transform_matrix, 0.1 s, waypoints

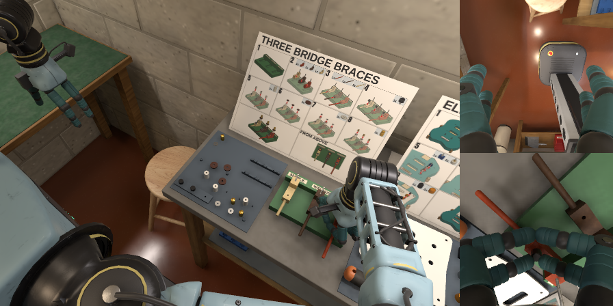R 464 -432 890, 0 0 -100, 68 73 0, 0, tips 19 -8 107, 19 6 107, -19 10 109, -19 -10 109. L 318 249 1047, 0 0 -100, 0 -100 0, 112, tips 19 66 131, 19 -66 131, -19 -66 131, -19 66 131. Base. Camera 93 -344 1553, 51 29 -81, 52 -86 2
right matrix: -0.731 0.682 -0.005 0.464 0.682 0.731 0.004 -0.432 0.006 0.000 -1.000 0.890; gripper: 0.000; thumb: 0.019 -0.008 0.107; index: 0.019 0.006 0.107; middle: -0.019 0.010 0.109; ring: -0.019 -0.010 0.109
left matrix: 1.000 0.000 -0.002 0.318 0.000 -1.000 0.000 0.249 -0.002 0.000 -1.000 1.047; gripper: 0.112; thumb: 0.019 0.066 0.131; index: 0.019 -0.066 0.131; middle: -0.019 -0.066 0.131; ring: -0.019 0.066 0.131
base: 0.000 0.000 0.000

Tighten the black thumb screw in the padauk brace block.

right matrix: -0.883 0.469 -0.006 0.462 0.469 0.883 0.003 -0.437 0.006 0.000 -1.000 0.890; gripper: 0.006; thumb: 0.019 -0.013 0.109; index: 0.019 0.013 0.109; middle: -0.019 0.013 0.109; ring: -0.019 -0.012 0.109
left matrix: 1.000 0.000 -0.001 0.318 0.000 -1.000 -0.001 0.250 -0.001 0.001 -1.000 1.047
